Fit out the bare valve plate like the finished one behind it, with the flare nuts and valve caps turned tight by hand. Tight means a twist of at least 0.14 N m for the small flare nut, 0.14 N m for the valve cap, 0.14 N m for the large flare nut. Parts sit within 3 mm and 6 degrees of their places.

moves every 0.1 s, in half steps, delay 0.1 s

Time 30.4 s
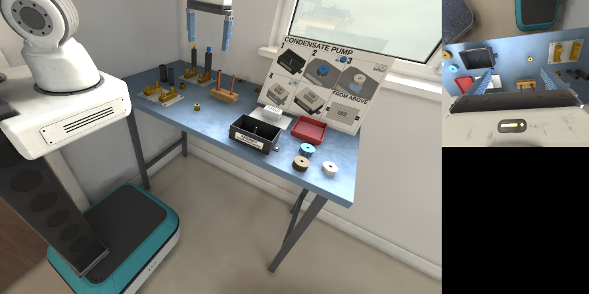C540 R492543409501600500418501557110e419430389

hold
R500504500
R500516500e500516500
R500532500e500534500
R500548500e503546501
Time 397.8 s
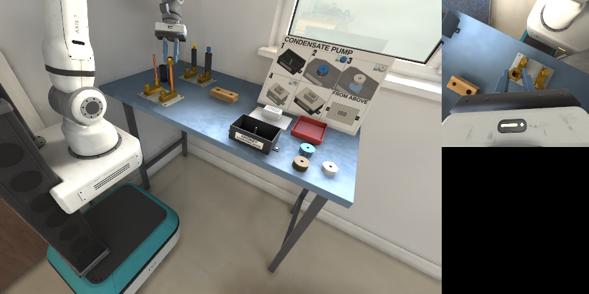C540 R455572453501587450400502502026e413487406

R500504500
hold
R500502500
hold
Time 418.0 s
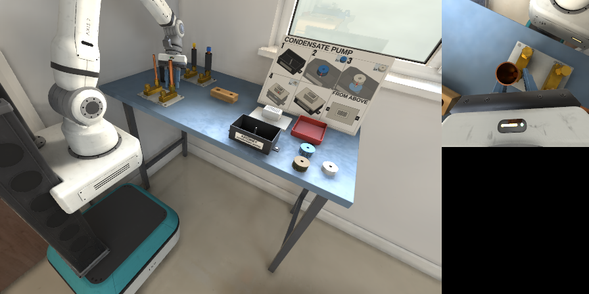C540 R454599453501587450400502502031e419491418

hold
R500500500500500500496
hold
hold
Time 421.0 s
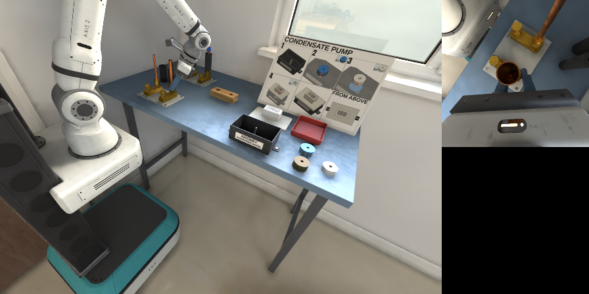C540 R454599454450587500502502600026e428490407

R502502499500540500500
R502502499500540500500
R502500499499540498500
R502502499497540499500
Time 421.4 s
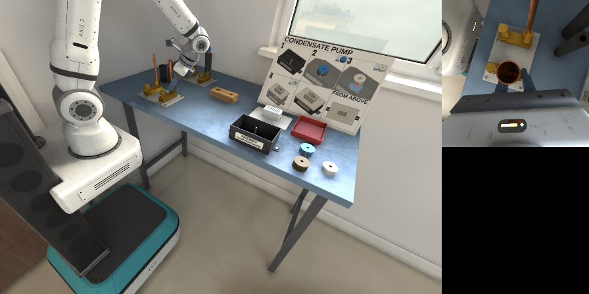C540 R455599454452587514531501595026e425488403

R502502499497540499500
R502502499497538499500
R502502499500538500500
R501502497500540500500
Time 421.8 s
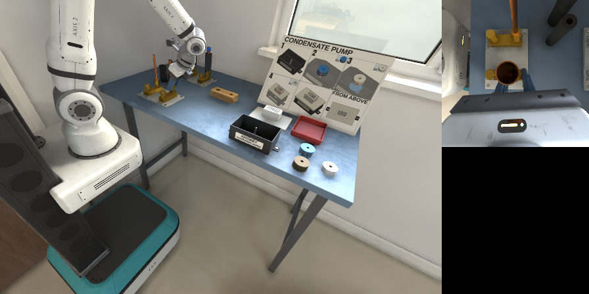C540 R455599454457587525553502585026e422487399

R502502499497540499500
R501502497497540499500
R503502496498540501500
R503502496498540501500
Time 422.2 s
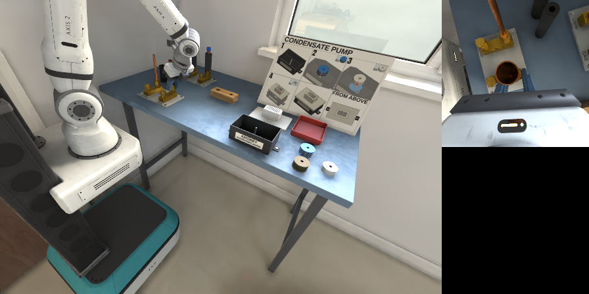C540 R455599454466587537575502566026e416485394

R501502497497540499500
R501502497497540499500
R501502497497540499500
R501502497498540501500
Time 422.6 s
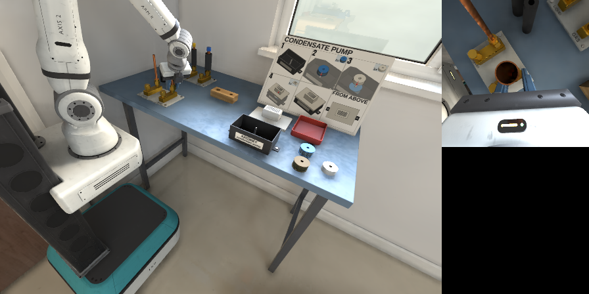C540 R455599454477586545591502542026e411484391

R501502497498538501500
R501502497498538501500
R501502497498540501500
R501502497498540501500
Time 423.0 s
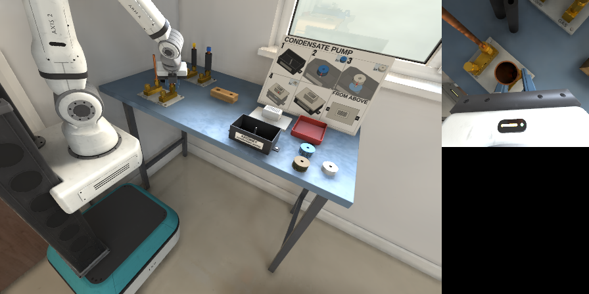C540 R456599454490586549599502516026e405483387

R500502496497532499500
hold
R500502496498504501500
hold
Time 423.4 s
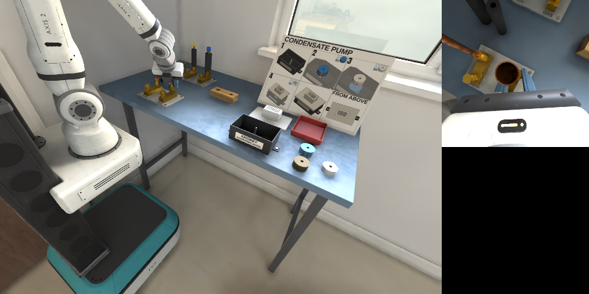C540 R456599454499587550600502498026e402483385

hold
R500500500500500500500
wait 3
R500500500500500500514
hold
hold
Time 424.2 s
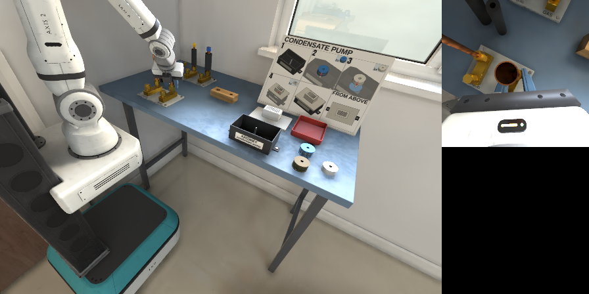C540 R456599454499587550600502497026e402483385

hold
hold
hold
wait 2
R499500498500484500500
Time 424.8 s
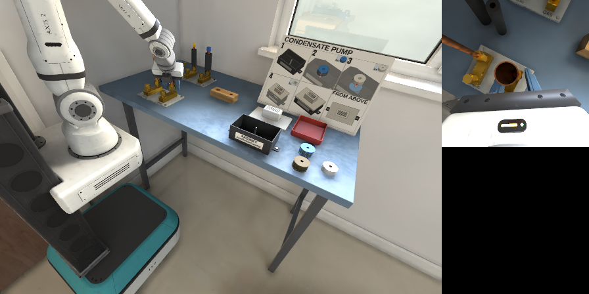C540 R456599454499587550600502497040e402483385

R500502496500468500500
R501502497498460501500
R500500500500460500500
R498500501500460500500
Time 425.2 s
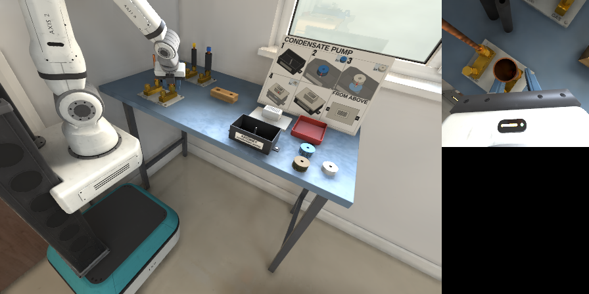C540 R456599454489587548598502519040e407484388

R499500498500460500500
R500498500500460500500
R499498498500460500500
R497500499500460500500
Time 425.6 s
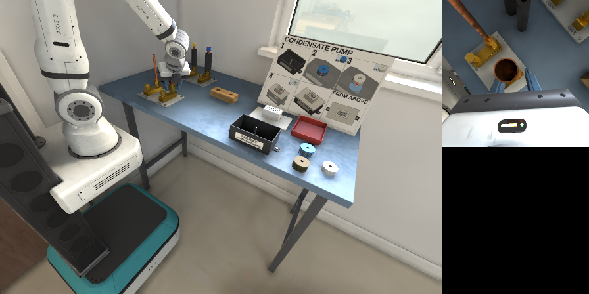C540 R456599454476587543589502546040e413484392

R498500501500460500500
R498500501500460500500
R500500500500460500500
R499500498500460500500
